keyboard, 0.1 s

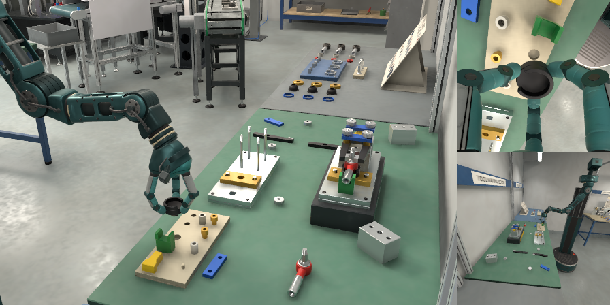R -137 595 975, 0 100 0, -85 0 52, 39, tips 0 -27 152, 24 14 152, -24 14 152. Base. Camera 699, -1 43 90, 100 2 0

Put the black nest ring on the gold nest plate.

> r7 x15
